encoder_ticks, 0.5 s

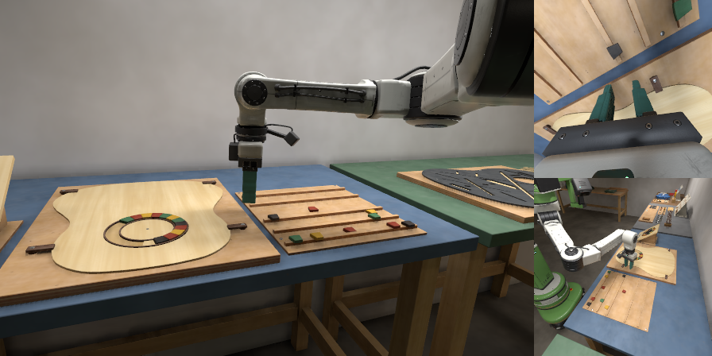R joints 46 80 -93 115 79 -91 3, 826 38 59, 1 0 -100, -92 40 -1, 34. Torso joints 424. Base. Camera 167 315 295, 87 -42 -27, -43 -90 4
2567,2953,986,3352,2943,1013,2079,34,424,0,0,2048

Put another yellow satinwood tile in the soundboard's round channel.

2786,2939,987,3393,2934,995,2233,34,424,0,0,2048
